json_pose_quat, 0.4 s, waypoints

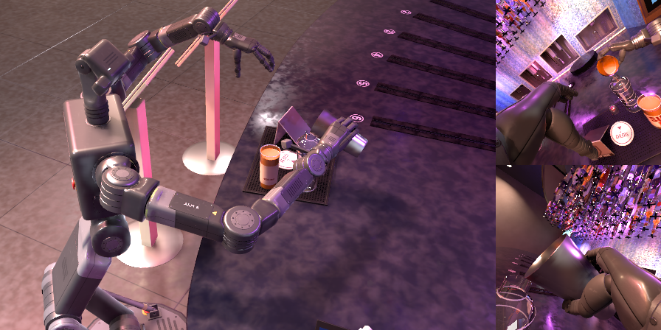R 706 -99 1231, 62 58 -53, 54 18 82, 65, tips 17 7 124, 20 88 125, 3 87 125, -13 86 122, -28 84 109. L 517 189 1331, 30 -20 -93, -77 52 -36, 96, tips 15 12 123, 21 -106 124, 4 -106 125, -13 -107 122, -28 -104 102. Camera -56 -1394 2239, 27 75 -61, 95 -31 3
{"right": {"position": [0.706, -0.099, 1.231], "rotation": [0.141, 0.441, 0.756, 0.463], "gripper": 0.065, "thumb": [0.017, 0.007, 0.124], "index": [0.020, 0.088, 0.125], "middle": [0.003, 0.087, 0.125], "ring": [-0.013, 0.086, 0.122], "little": [-0.028, 0.084, 0.109]}, "left": {"position": [0.517, 0.189, 1.331], "rotation": [0.086, -0.463, 0.867, -0.163], "gripper": 0.096, "thumb": [0.015, 0.012, 0.123], "index": [0.021, -0.106, 0.124], "middle": [0.004, -0.106, 0.125], "ring": [-0.013, -0.107, 0.122], "little": [-0.028, -0.104, 0.102]}}

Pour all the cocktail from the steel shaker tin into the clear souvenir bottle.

{"right": {"position": [0.705, -0.098, 1.231], "rotation": [0.139, 0.442, 0.756, 0.462], "gripper": 0.051, "thumb": [0.019, 0.053, 0.113], "index": [0.021, 0.061, 0.122], "middle": [0.004, 0.072, 0.123], "ring": [-0.012, 0.081, 0.121], "little": [-0.028, 0.081, 0.109]}}
